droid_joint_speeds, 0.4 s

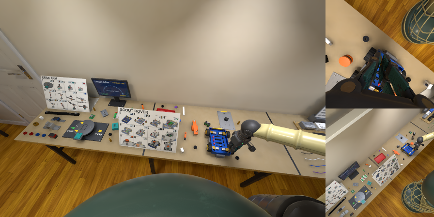R joints 100 96 47 127 67 64 34, 415 -517 893, 1 0 -100, -4 100 0, 7. Torso joints 825. Base. Camera 128 -15 1672, 66 -12 -74, -18 -98 0

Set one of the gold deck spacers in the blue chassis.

[-0.05, -0.10, -0.10, -0.09, -0.05, -0.16, 0.05, 1.00, -0.001, 0.000, 0.000, 0.000]
